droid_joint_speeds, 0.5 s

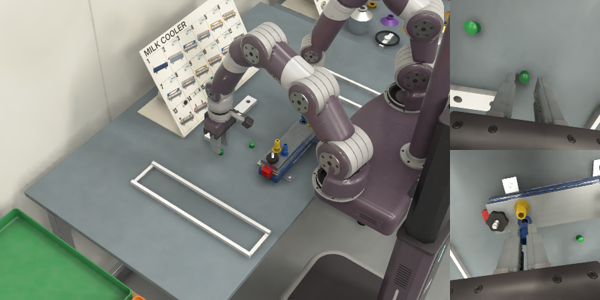R joints -25 5 36 117 0 21 25, 313 -74 119, 0 0 -100, 0 100 0, 12. L joints -8 43 17 93 0 26 8, 471 131 38, 0 0 -100, 0 100 0, 30. Torso joints 754. Base. Camera -336 1187 1445, 41 -55 -73, -80 -60 0

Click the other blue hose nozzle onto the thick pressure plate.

[0.00, 0.11, 0.08, -0.05, 0.00, -0.13, 0.00, 0.94, 0.00, 0.00, 0.00, 0.00, 0.00, 0.00, 0.00, 0.68, 0.000, 0.000, 0.000, 0.000]
